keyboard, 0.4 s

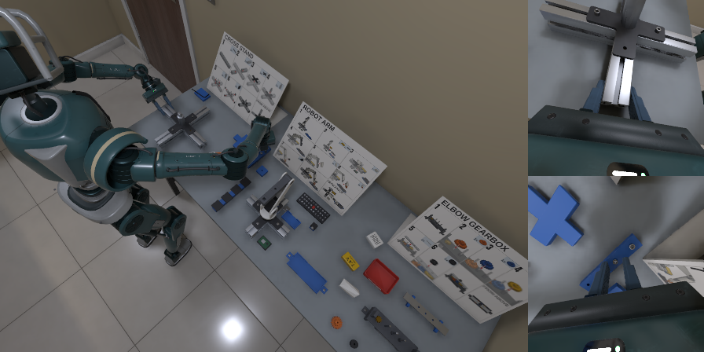R 47 1119 702, 4 100 4, 97 -5 24, 24. L -422 1135 934, 52 68 -52, -71 0 -71, 40. Base. Camera 1158, 5 89 45, 100 -5 0

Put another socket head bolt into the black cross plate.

R> f12 k1 j2 L> x12
